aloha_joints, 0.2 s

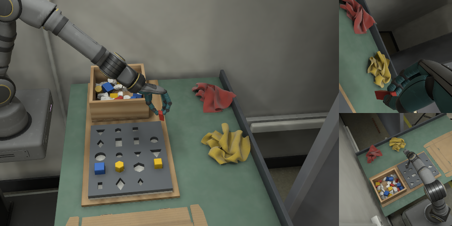R joints -30 17 -40 116 71 4 -85, 552 -66 176, 19 -30 -93, 98 13 15, 7, tips 14 30 103, 18 49 105, 4 50 105. Torso joints 505. Base. Camera 421 -851 897, 15 72 -67, 99 -16 5
[-0.530, 0.305, -0.690, 2.025, 1.244, 0.068, -1.483, 0.09, 0.014, 0.030, 0.103, 0.018, 0.049, 0.105, 0.004, 0.050, 0.105, 0.505, 0.000, 0.000, 0.000]

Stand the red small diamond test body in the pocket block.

[-0.801, 0.535, -1.088, 1.978, 1.127, 0.176, -1.157, 0.00, 0.014, 0.036, 0.101, 0.017, 0.045, 0.103, 0.004, 0.047, 0.104, 0.505, 0.000, 0.000, 0.000]
